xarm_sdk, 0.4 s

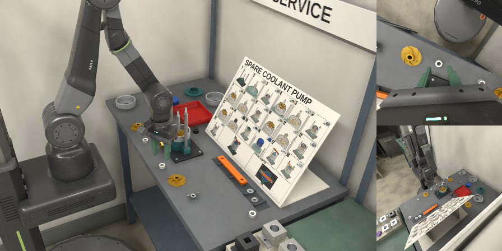R 353 -84 61, -1 0 -100, -50 87 1, 40. Base. Camera -43 -1059 873, 38 74 -55, 89 -46 0
arm.set_servo_cartesian([353.2, -84.5, 60.6, 179.7, -0.4, -150.2])
arm.set_gripper_position(309)
base.move(0.0, 0.0, 0.0)

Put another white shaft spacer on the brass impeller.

arm.set_servo_cartesian([353.6, -84.9, 54.4, 180.1, -0.1, -150.2])
base.move(-0.1, 0.0, 0.0)
